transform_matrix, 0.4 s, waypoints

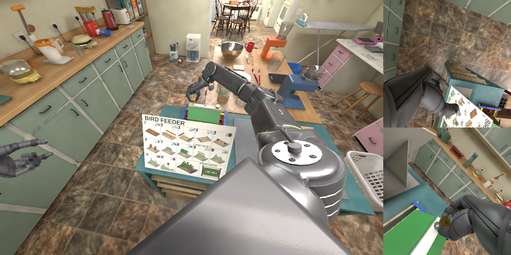R 595 -392 192, 0 0 -100, 64 77 0, 18, tips 13 24 104, 19 53 105, 6 55 105, -9 36 47, -18 35 43. L 505 201 355, 22 -89 -40, 2 -41 91, 25, tips 13 -13 105, 13 -66 106, 6 -37 62, -8 -34 56, -18 -33 50. Base. Head -35 52. Camera 116 -44 685, 50 -35 -79, -57 -82 0
right matrix: -0.766 0.643 -0.002 0.595 0.643 0.766 0.003 -0.392 0.004 0.001 -1.000 0.192; gripper: 0.018; thumb: 0.013 0.024 0.104; index: 0.019 0.053 0.105; middle: 0.006 0.055 0.105; ring: -0.009 0.036 0.047; little: -0.018 0.035 0.043
left matrix: 0.975 0.016 0.221 0.505 0.208 -0.406 -0.890 0.201 0.075 0.914 -0.400 0.355; gripper: 0.025; thumb: 0.013 -0.013 0.105; index: 0.013 -0.066 0.106; middle: 0.006 -0.037 0.062; ring: -0.008 -0.034 0.056; little: -0.018 -0.033 0.050
base: 0.000 0.000 0.000
head: -0.611 0.906

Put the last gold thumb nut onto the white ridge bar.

right matrix: -0.767 0.641 -0.002 0.596 0.641 0.767 0.002 -0.392 0.003 0.001 -1.000 0.189; gripper: 0.003; thumb: 0.013 0.032 0.102; index: 0.019 0.050 0.104; middle: 0.006 0.050 0.103; ring: -0.009 0.035 0.047
left matrix: 0.975 0.017 0.220 0.505 0.208 -0.406 -0.890 0.201 0.074 0.914 -0.400 0.355; middle: 0.005 -0.037 0.062; ring: -0.008 -0.034 0.055
head: -0.608 0.907
